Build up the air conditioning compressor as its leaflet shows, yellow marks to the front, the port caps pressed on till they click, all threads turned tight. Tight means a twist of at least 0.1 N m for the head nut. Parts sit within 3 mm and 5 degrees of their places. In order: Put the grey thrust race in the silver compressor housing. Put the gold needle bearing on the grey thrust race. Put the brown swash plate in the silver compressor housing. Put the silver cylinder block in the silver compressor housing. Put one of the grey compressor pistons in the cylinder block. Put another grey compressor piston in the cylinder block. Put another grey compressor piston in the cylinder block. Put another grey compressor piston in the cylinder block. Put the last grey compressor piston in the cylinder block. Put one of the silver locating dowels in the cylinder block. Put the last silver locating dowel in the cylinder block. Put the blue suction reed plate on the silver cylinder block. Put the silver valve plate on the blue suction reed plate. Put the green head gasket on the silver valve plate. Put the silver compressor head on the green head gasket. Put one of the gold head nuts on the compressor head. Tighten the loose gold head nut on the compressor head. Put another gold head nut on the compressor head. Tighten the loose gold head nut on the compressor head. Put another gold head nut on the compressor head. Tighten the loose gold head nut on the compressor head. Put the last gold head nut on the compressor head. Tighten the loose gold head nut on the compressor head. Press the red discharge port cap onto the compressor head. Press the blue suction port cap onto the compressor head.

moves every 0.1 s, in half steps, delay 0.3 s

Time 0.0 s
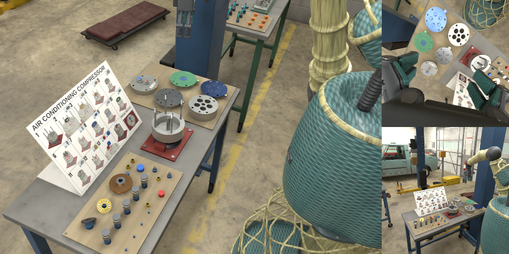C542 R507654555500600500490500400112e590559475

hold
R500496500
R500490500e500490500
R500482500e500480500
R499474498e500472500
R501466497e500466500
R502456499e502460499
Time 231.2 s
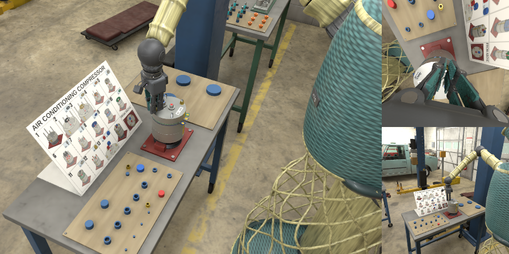C542 R484694487505600507452496588008e533559559

R499498498506606507500
R499498498506606509500
R499498498506608509500
R499498498504610507500
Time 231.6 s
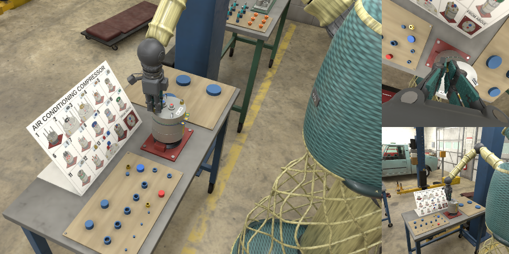C542 R484694487505600507540492591008e532550549

R499498498504610507500e500458430
R499498498506612507500
R499498496506592507500
R499498496505546503500
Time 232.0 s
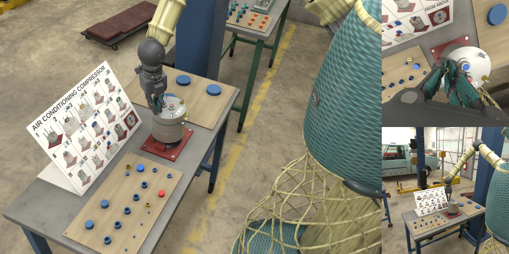C542 R484694487505600506591493541008e532545541

R499498498502512501500
hold
hold
R499498498499450496510
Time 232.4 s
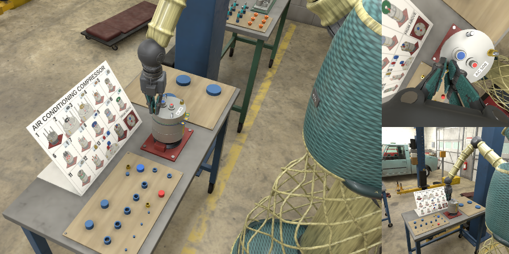C542 R484694487505600507599496489008e532538528

R501498498496402493509
R501498498494390493500
R501502502496390493500
R500500500496392493500
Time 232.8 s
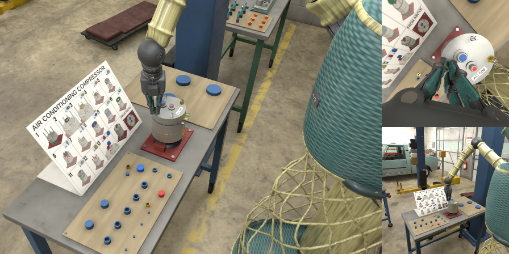C542 R484694487505600508599494514013e532539531

R501500498496394493500
R502500499496394493500
R501500502496394493500e502532539
R500500500496396493500
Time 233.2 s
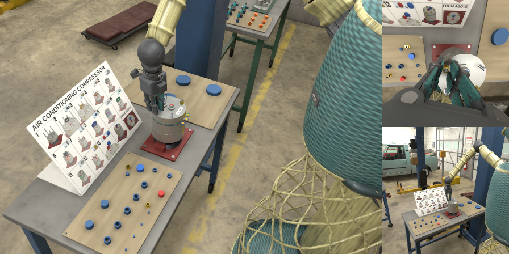C542 R484694487505600507546491588017e532550549

R501500498496398493500
R499500498496398493500
R500500500496398493500
R500502500496396493500
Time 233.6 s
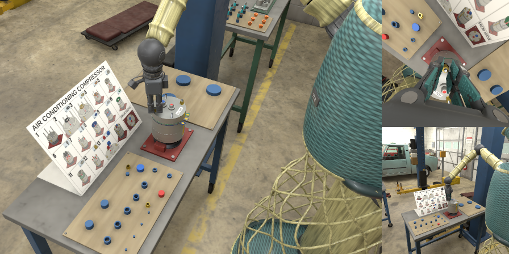C542 R484694487505600508477494597017e532555555

R500500500496398493500e504542536
R500500500496398493500
R500500500494398493500
R501500498494396493500
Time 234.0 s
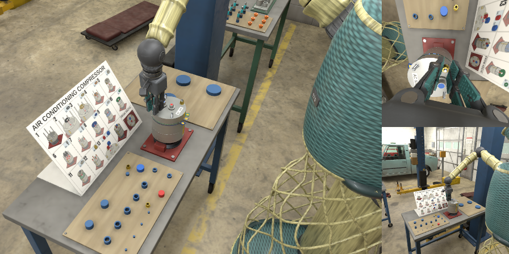C542 R484694487505600508415500552017e533562561

R501500498496398495500
R502500499496400495500
R500500500496400493500
R500500500496402493500
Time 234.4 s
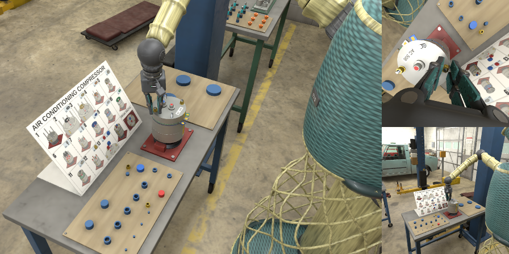C542 R484694487505600507403506477017e534569567

R500500500496402495500
R499500498496402495500
R499498498496400493500
R500500500496402493500
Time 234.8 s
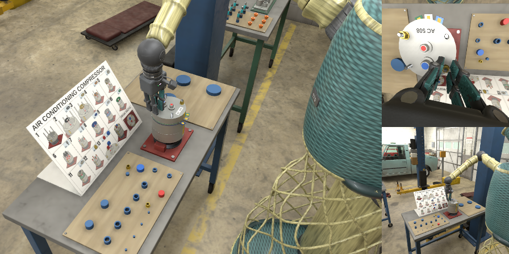C542 R484694487505600507446509416017e534573570

R502500499496404495500
R502500499497428497500
R500500500499468498500
R499500498
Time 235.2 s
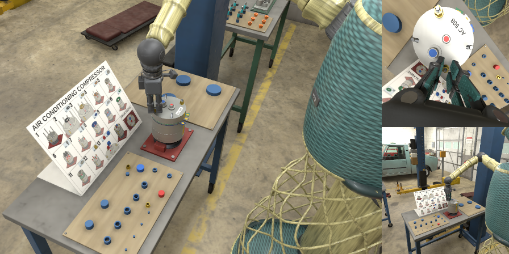C542 R484694487505600507519506402017e535576572

hold
R500500500500500500483
R500498500501526502500
R500498500504568505500
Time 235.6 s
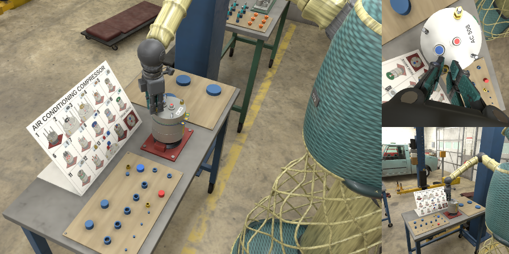C542 R484694487505600507542505409017e534577572

R501498498504592505500
R501498498504598505500
R501498498504600507500
R501498498506600507500
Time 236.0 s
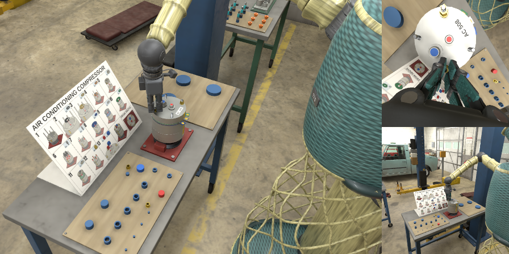C542 R484694487505600507501507400008e534575572

R501498498506598507500
R501498498504598507500
R501498498504598505500
R501498498504600505500e497490488
